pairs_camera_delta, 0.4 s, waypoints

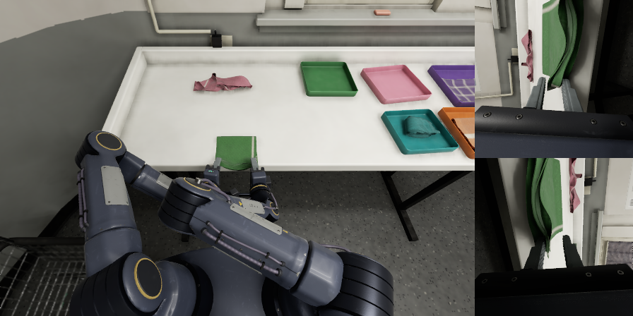R 61 24 851, -10 -67 74, -2 -74 -67, 27. L -73 23 850, 15 -61 78, -5 78 62, 26. Base. Head 0 56. Camera 749, 0 -56 -83

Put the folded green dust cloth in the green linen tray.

R: position x=-1 y=-8 z=+5 | L: position x=+0 y=-7 z=+6 rotation rx=-0.1 ry=-0.1 rz=+0.0 | base forward=+0 left=+0 turn_left=+0.0 | head pan=-0.1 tilt=+0.0
